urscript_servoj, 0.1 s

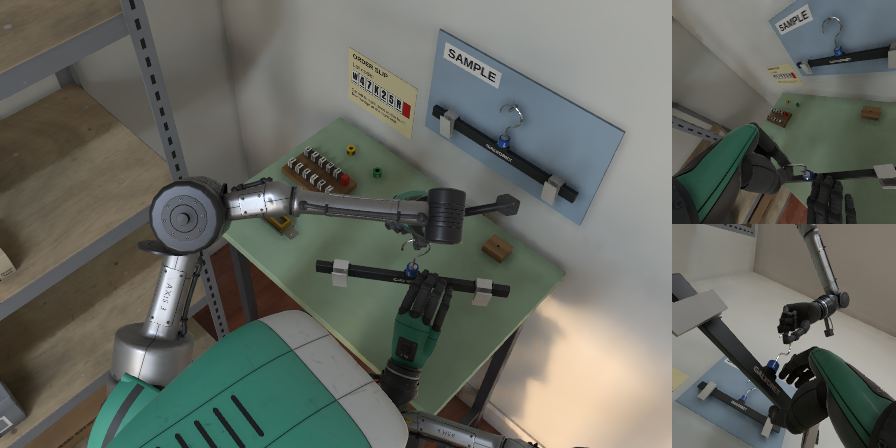R joints 80 34 -108 120 -68 -98 98, 504 -17 165, 100 3 3, -3 7 100, 40, tips 15 19 124, 21 74 126, 4 75 125, -12 75 121, -28 77 109. L joints 148 11 -109 86 101 -99 106, 507 15 275, -1 0 -100, -74 -67 1, 0, tips 15 -42 123, 17 -48 124, 6 -45 63, -10 -43 56, -22 -42 51. Torso joints 194. Base. Camera -115 -176 1144, 54 29 -79, 48 -88 0
servoj([1.3968, 0.5861, -1.8773, 2.0870, -1.1888, -1.7076, 1.7158]) # right
rq_move(148) # right
set_thumb([0.015, 0.019, 0.124]) # right
set_index([0.021, 0.074, 0.126]) # right
set_middle([0.004, 0.075, 0.125]) # right
set_ring([-0.012, 0.075, 0.121]) # right
set_little([-0.028, 0.077, 0.109]) # right
servoj([2.5773, 0.1910, -1.9010, 1.5080, 1.7676, -1.7268, 1.8550]) # left
rq_move(255) # left
set_thumb([0.015, -0.042, 0.123]) # left
set_index([0.017, -0.048, 0.124]) # left
set_middle([0.006, -0.045, 0.063]) # left
set_ring([-0.010, -0.043, 0.056]) # left
set_little([-0.022, -0.042, 0.051]) # left
set_torso([0.194])
set_base([0.000, 0.000, 0.0000])

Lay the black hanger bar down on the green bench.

servoj([1.3940, 0.5869, -1.8788, 2.0832, -1.1913, -1.7077, 1.7202]) # right
rq_move(147) # right
set_thumb([0.015, 0.020, 0.124]) # right
set_ring([-0.013, 0.074, 0.121]) # right
rq_move(254) # left
set_thumb([0.018, -0.054, 0.119]) # left
set_index([0.019, -0.036, 0.120]) # left
set_middle([0.006, -0.044, 0.063]) # left
set_ring([-0.010, -0.044, 0.055]) # left
set_little([-0.021, -0.041, 0.052]) # left
